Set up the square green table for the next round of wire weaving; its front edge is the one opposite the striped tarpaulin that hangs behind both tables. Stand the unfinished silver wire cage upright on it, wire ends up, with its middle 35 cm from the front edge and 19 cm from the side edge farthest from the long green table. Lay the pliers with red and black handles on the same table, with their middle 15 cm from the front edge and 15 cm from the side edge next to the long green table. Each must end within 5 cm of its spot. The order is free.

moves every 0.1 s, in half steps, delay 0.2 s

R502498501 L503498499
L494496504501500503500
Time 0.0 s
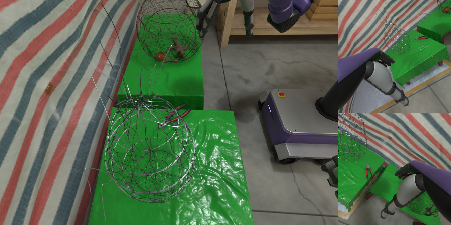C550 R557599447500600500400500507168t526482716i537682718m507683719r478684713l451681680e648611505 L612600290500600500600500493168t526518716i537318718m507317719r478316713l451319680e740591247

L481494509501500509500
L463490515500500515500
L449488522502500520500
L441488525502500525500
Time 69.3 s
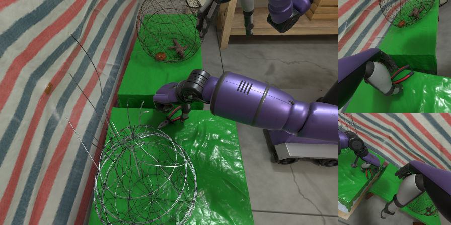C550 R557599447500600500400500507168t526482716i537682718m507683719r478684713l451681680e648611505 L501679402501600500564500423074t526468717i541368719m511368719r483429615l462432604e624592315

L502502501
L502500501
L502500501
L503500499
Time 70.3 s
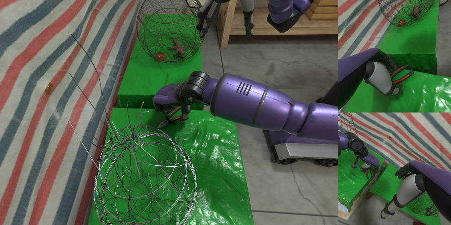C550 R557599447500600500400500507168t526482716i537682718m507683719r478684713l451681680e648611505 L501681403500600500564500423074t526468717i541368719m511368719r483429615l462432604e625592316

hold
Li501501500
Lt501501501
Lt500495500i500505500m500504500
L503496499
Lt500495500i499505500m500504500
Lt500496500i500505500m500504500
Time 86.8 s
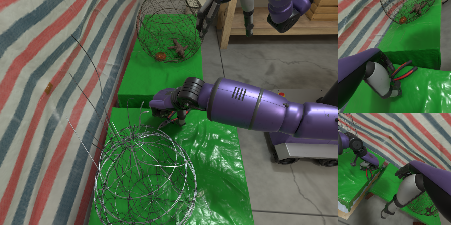C550 R557599447500600500400500507168t526482716i537682718m507683719r478684713l451681680e648611505 L497684399500600500564500423032t527459702i527377704m511424630r483430615l462431604e623593319

L502500501
L504496500
L504496500i500500501
hold
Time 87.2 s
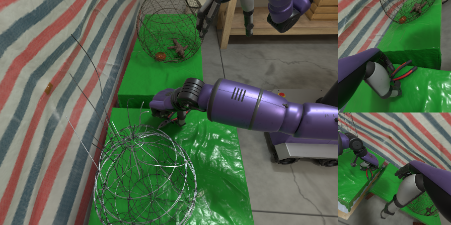C550 R557599447500600500400500507168t526482716i537682718m507683719r478684713l451681680e648611505 L497684399500600500564500423032t527459702i527377703m511424630r483430615l462431604e623593320

hold
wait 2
L500498500t501497496i501504494
L500500500t501496498i500501500
L502502501t500495499i500504500m500500497r500499498l501500498
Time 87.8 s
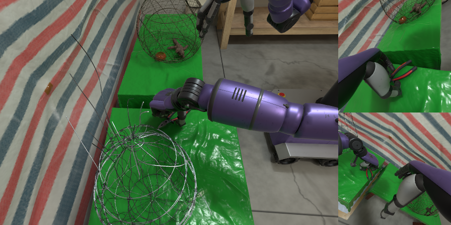C550 R557599447500600500400500507168t526482716i537682718m507683719r478684713l451681680e648611505 L497684399500600500564500423032t527459702i527377704m511424630r483430615l462431604e624593319

L503502499t501493498i501506499m500501494r500500495l501499496
L503504499t501500496i501501495m500500501r500500501l501500501
Lt500501501i500499500m500500502r500500502l500501502
L504498500i499499502m500499500r499499499l500500499
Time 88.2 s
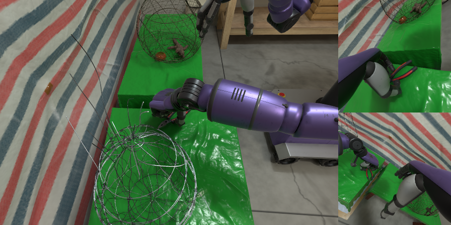C550 R557599447500600500400500507168t526482716i537682718m507683719r478684713l451681680e648611505 L496685399500600500564500423024t528453699i528382702m511424627r483429613l463431602e624593320

Lt500499502i500502500m500500495r500500495l500499496
Lt501496497m500500494r500500495l501499496
L503502499i501503497m500500494r500500495l501499496
L502500501t501493496i501507497m500500495r500499495l501499496
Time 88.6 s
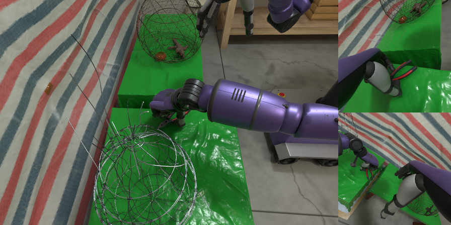C550 R557599447500600500400500507168t526482716i537682718m507683719r478684713l451681680e648611505 L497685399500600501564500423025t528455700i528382701m511424626r483429612l462431601e624593320

Lt501494497m500500495r500499495l501499496
Lm500500495r500499495l500499496
L503498499t501496498i501504498m500500495r499499495l500499496
Li501503499m500499497r499498497
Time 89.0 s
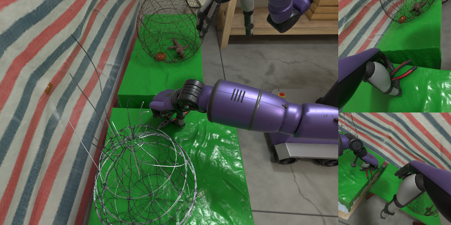C550 R557599447500600500400500507168t526482716i537682718m507683719r478684713l451681680e648611505 L497686399500600501564500424022t529452696i529384698m511424619r483429606l463429596e624593320

Lt500497499m500499500r499498500l501500500
Lt500498500m500500504r500499503l501501503
Li500502499m500500506r500501505l501502504
Lm500501506r500501505l501502505
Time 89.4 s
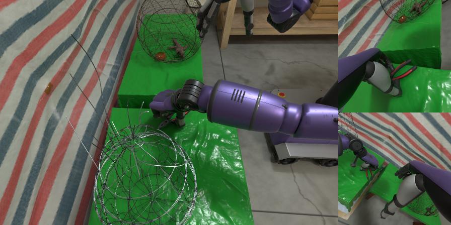C550 R557599447500600500400500507168t526482716i537682718m507683719r478684713l451681680e648611505 L497686399500600501564500423023t529452696i529384698m511423615r482427602l462429593e624593320

Lt500498500m500500505r500501505l501501504
L503500499m500500505r500501504l501500504
L503502499i500502500m500500504r500501503l500500503
Lm500500503r500500503
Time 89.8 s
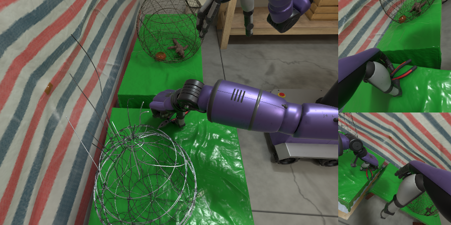C550 R557599447500600500400500507168t526482716i537682718m507683719r478684713l451681680e648611505 L497686399500600500564500423023t529453696i529383698m511424622r483429609l463431599e624593320

Lm500500502r500500502l500501502
Lm500500502
L503504499t500499500r500500501
hold
L503502499m500500501
Lr500500501
hold
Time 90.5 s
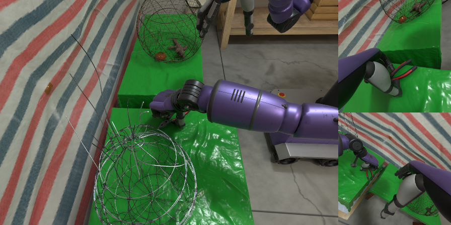C550 R557599447500600500400500507168t526482716i537682718m507683719r478684713l451681680e648611505 L496686399500600501564500423023t529453696i529384698m511424627r483429613l462432602e624594320

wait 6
L504504500501500503500
L504504500503500503500
L503504497
L503504497504500502500
hold
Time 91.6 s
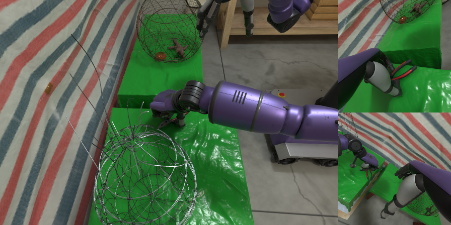C550 R557599447500600500400500507168t526482716i537682718m507683719r478684713l451681680e648611505 L497686399499600501564502423023t529453696i529383698m511424628r483429614l462432602e624594319

L505506498503500503500
hold
hold
L503504499
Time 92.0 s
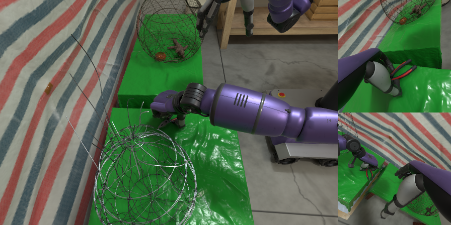C550 R557599447500600500400500508168t526482716i537682718m507683719r478684713l451681680e648611505 L497686399497600504564505423023t528453696i529383698m511424628r483429614l462432602e626595318

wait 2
Lt501497500i501504499
L503502499t501494499i501507498m500500497r500500497l501499498
Lt501490498i502511496m500500494r500500495l501499496
Lt501489498i502512496r500500495l501499496
L503500499m500500494r500500495l501499496
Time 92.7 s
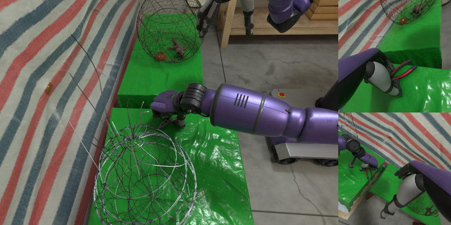C550 R557599447500600500400500508168t526482716i537682718m507683719r478684713l451681680e648611505 L497686399497600504564505423022t529452695i529383698m511424627r483429613l463431602e626596318

Lm500500495r500499495l501499496
Lm500500495r500499495l501499496
Lm500500495r499499495l500499496
Lm500500495r499499495l500499496
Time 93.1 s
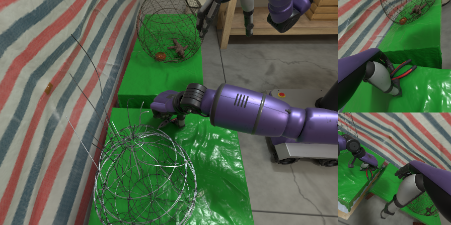C550 R557599447500600500400500507168t526482716i537682718m507683719r478684713l451681680e648611505 L496686399497600504564505423021t529451695i529384698m511424619r483429606l463430596e626596318

Lm500499495r499499496l500499496
Lr500498497l500499497
Lm500498497r500498498l500498498
hold
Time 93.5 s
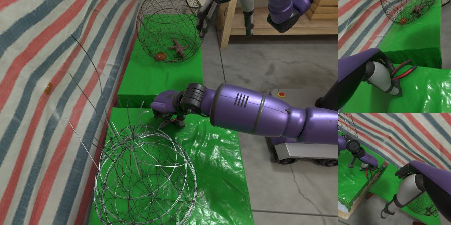C550 R557599447500600500400500507168t526482716i537682718m507683719r478684713l451681680e648611505 L496686399497600504564505423021t529451695i529384698m511424613r483428600l462428591e626596318

Lr499497498
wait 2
L504498500
hold
L502496501
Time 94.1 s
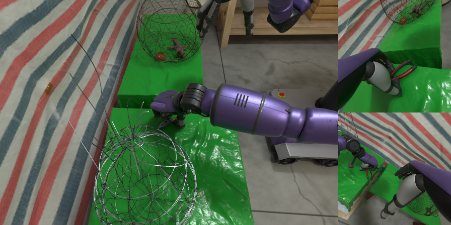C550 R557599447500600500400500507168t526482716i537682718m507683719r478684713l451681680e648611505 L497686399497600504564505423022t529451696i529384698m511422610r482424598l461426589e626596318

L502494501
hold
L502492501
hold
hold
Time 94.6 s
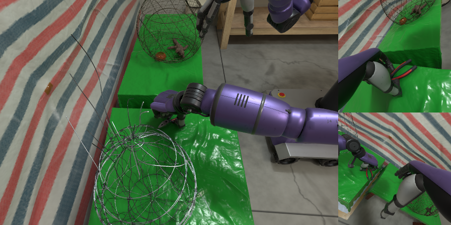C550 R557599447500600500400500507168t526482716i537682718m507683719r478684713l451681680e648611505 L497686399497600504564505423022t528451696i529384698m511422610r482424598l461426589e626596318

L503494499
hold
hold
hold
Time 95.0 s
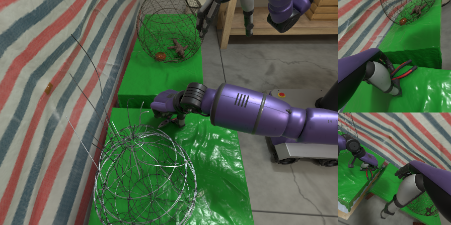C550 R557599447500600500400500507168t526482716i537682718m507683719r478684713l451681680e648611505 L497686399497600504564505423022t529451696i529385698m511422610r482424598l461426589e626596317

Li502512495
hold
hold
Lt501493499i501506498m500500501r500500501l501501501
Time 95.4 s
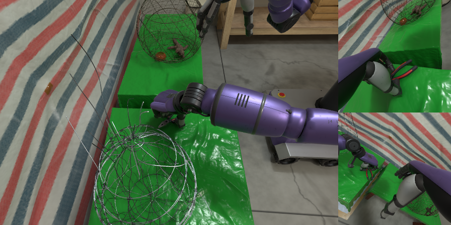C550 R557599447500600500400500507168t526482716i537682718m507683719r478684713l451681680e648611505 L497685399497600504564505423020t529451696i529386697m511422610r482424598l461426589e626596317

Lt501494499m500500503r500501502l501501502
L505498498t501495499i501504499m500501504r500502503l501502503
L508500497t501496499i500503499m500501506r500502504l501502504
L511500496m500501506r500502505l501502505
L511500494m500501505r500501505
L512502492m500501504l501501503
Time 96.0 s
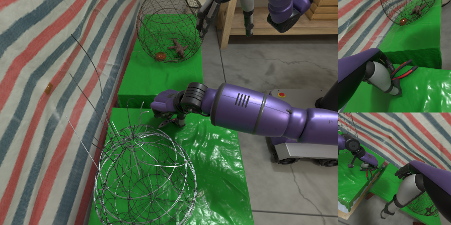C550 R557599447500600500400500507168t526482716i537682718m507683719r478684713l451681680e648611505 L497685399497600504564505423020t529451696i529386697m511423614r483427601l462428592e626596317

L514502493r500500502
L515500491l501500501
L515500491
L513500490
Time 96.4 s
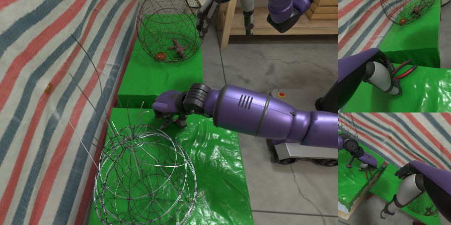C550 R557599447500600500400500507168t526482716i537682718m507683719r478684713l451681680e648611505 L498685398496600504564505424019t529450696i529385697m511424620r483428606l462430596e628596314

L512500492
L512500492
L512500492
L512500492
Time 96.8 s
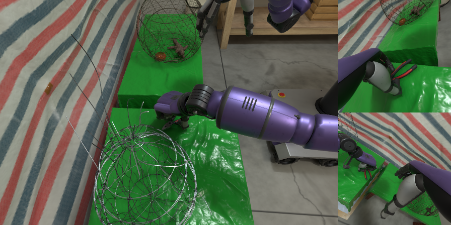C550 R557599447500600500400500507168t526482716i537682718m507683719r478684713l451681680e648611505 L501685396496600504564505424019t529450696i529385697m511424620r483428607l462430597e630597311

L512500492
L513500490
L513500490
L512502492
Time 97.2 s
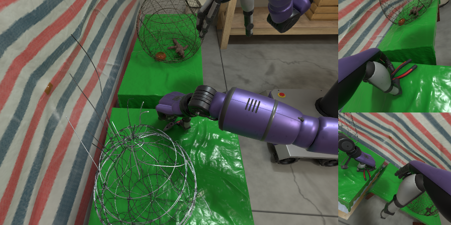C550 R557599447500600500400500507168t526482716i537682718m507683719r478684713l451681680e648611505 L503685395496600504564505424019t529450696i529385697m511424620r483428607l462430597e631598309

L513502495
L514500493499500497500
L514500493
L514502493
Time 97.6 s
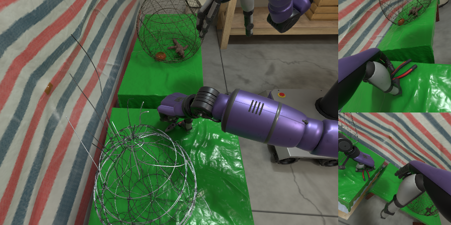C550 R557599447500600500400500507168t526482716i537682718m507683719r478684713l451681680e648611505 L505685393496600504564505424019t529450696i529385697m511424620r483428607l462430597e633598307

L514502493
L513502490
L512502492
L511502494
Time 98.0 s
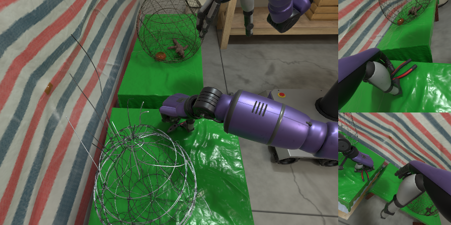C550 R557599447500600500400500507168t526482716i537682718m507683719r478684713l451681680e648611505 L507685392497600503565505424019t530450696i529385697m511424620r483428607l462430597e634599304

L511502496
hold
hold
hold
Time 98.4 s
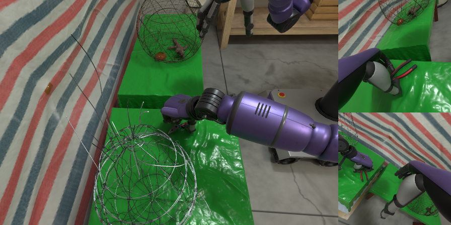C550 R557599447500600500400500507168t526482716i537682718m507683719r478684713l451681680e648611505 L508685391497600504564505424019t530450696i529385697m511424620r483428607l462430597e635599303

L505502498
L508502497500500500500
L511502494
L514502493
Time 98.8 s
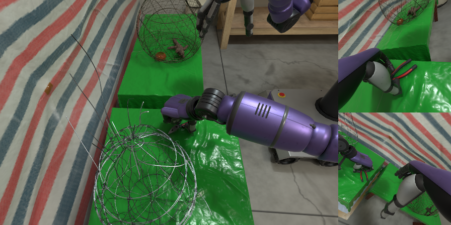C550 R557599447500600500400500507168t526482716i537682718m507683719r478684713l451681680e648611505 L509685390497600504564505424019t530450696i529385697m511424620r483428607l462430597e635599303

L514502493
L512502492
L512502492
L514500493
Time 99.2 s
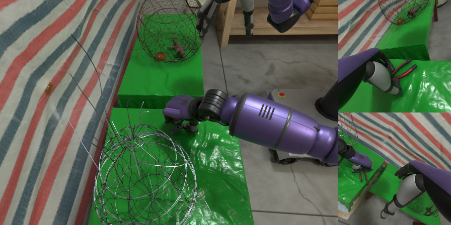C550 R557599447500600500400500507168t526482716i537682718m507683719r478684713l451681680e648611505 L511685389497600504565505424019t530450696i529385697m511424620r483428607l462430597e637599301

L514500493
L512502492
L512502492
L513502490
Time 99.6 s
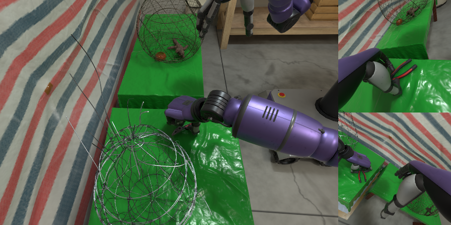C550 R557599447500600500400500507168t526482716i537682718m507683719r478684713l451681680e648611505 L513685388497600504565505424019t530450696i529385697m511424620r483428607l462430597e639600298

L515502491
L515502491
L512502492
L512502492
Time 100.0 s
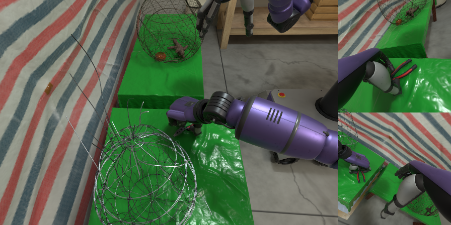C550 R557599447500600500400500507168t526482716i537682718m507683719r478684713l451681680e648611505 L515685386497600504565505424019t530450696i529385697m511424620r483428607l462430597e640600296

L512502492
L513502490
L513502490
L513502490
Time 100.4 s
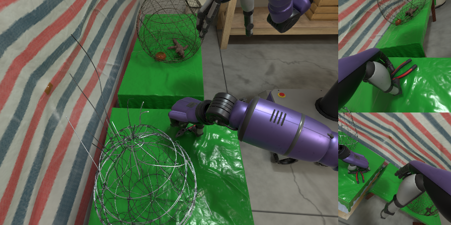C550 R557599447500600500400500507168t526482716i537682718m507683719r478684713l451681680e648611505 L517685385497600504565505424019t530450696i529385697m511424620r483428607l462430597e642600294

L514502493e492498508
L514502493
L515502491
L515502491t499498499i501505499m500500501l501500501
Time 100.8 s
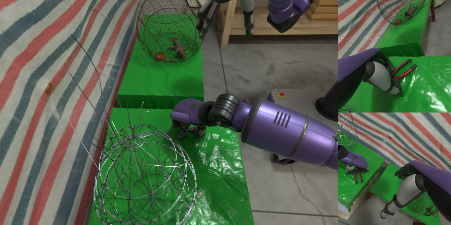C550 R557599447500600500400500507168t526482716i537682718m507683719r478684713l451681680e648611505 L519685383497600504565505424019t530450696i529385697m511424620r483428607l462430597e644600292

L512502492
L512502492
L512502492
L512502492
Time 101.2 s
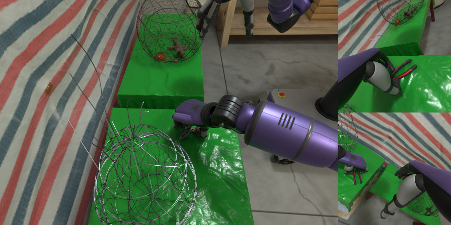C550 R557599447500600500400500507168t526482716i537682718m507683719r478684713l451681680e648611505 L521685382497600504565505424019t529450696i529385697m511424621r483428607l463430597e645599289

L512502492
L514502493
L514502493
L512502492
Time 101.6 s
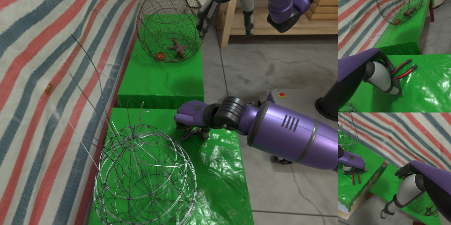C550 R557599447500600500400500507168t526482716i537682718m507683719r478684713l451681680e648611505 L523685381497600504565505424019t529450696i529385697m511424621r483428607l463430598e647599287

L512502492
L512502492
L514502493
L513502490
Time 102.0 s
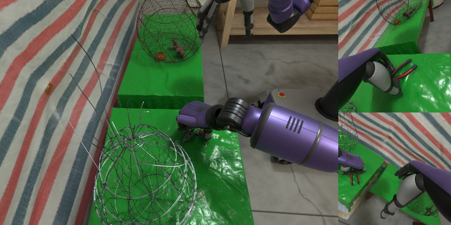C550 R557599447500600500400500507168t526482716i537682718m507683719r478684713l451681680e648611505 L525685379497600504565505424019t529450696i529385697m511424621r483428607l463430598e649599285

L513502490
L513502490
L514502493
L514502493
